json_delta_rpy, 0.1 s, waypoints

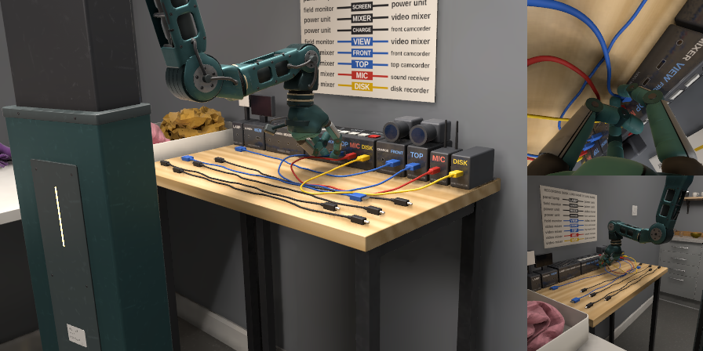R 465 -136 36, 56 -14 -82, 80 -19 58, 20, tips 0 29 106, 11 6 153, -11 6 153. Base. Camera -724 -786 355, 79 55 -26, 56 -83 -5

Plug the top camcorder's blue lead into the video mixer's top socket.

{"arm": {"position": {"x": 7.8, "y": -4.4, "z": 0.0}, "thumb": {"thumb_x": 0.0, "thumb_y": 0.0, "thumb_z": -1.4}, "index": {"index_x": -0.6, "index_y": 0.1, "index_z": -0.1}, "middle": {"middle_x": 0.4, "middle_y": 0.2, "middle_z": 0.0}}, "base": {"forward": -0.3, "left": 0.0, "turn_left": 0.0}}
